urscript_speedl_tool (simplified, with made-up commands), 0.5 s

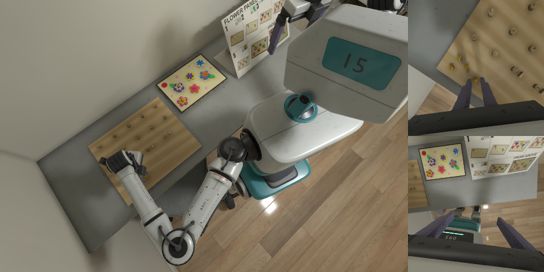R 277 557 546, 0 100 0, 90 0 43, 128. L -273 886 152, 0 100 0, 8 0 100, 26. Base. Camera 930, -2 94 35, 100 2 0

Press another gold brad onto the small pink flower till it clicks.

right: speedl(in_tool([0.000, 0.000, 0.000, 0.00, 0.00, 0.00]), a=5)
right: rq_move(0)
left: speedl(in_tool([-0.001, -0.003, 0.030, 0.00, 0.00, 0.00]), a=5)
left: rq_move(203)
set_base([0.000, 0.000, 0.000])
